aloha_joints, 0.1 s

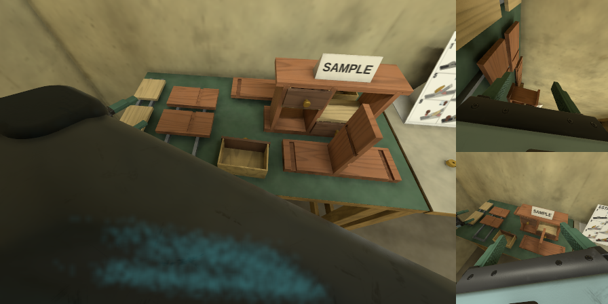R joints 99 55 -24 134 -89 88 23, 377 -187 490, 67 56 -50, 72 -66 22, 110. L joints -33 26 40 130 -77 19 32, 335 456 141, 98 -13 -11, 11 -2 99, 84. Torso joints 479. Base. Head 28 58. Camera 123 32 536, 47 25 -85, 47 -88 0
[-0.578, 0.459, 0.690, 2.274, -1.350, 0.337, 0.553, 0.76, 1.725, 0.953, -0.422, 2.337, -1.551, 1.544, 0.408, 1.00, 0.479, 0.000, 0.000, 0.000, 0.489, 1.013]

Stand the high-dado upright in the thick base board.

[-0.487, 0.329, 0.643, 2.171, -1.260, 0.450, 0.315, 0.76, 1.725, 0.953, -0.422, 2.337, -1.551, 1.544, 0.408, 1.00, 0.479, 0.000, 0.000, 0.000, 0.492, 1.012]
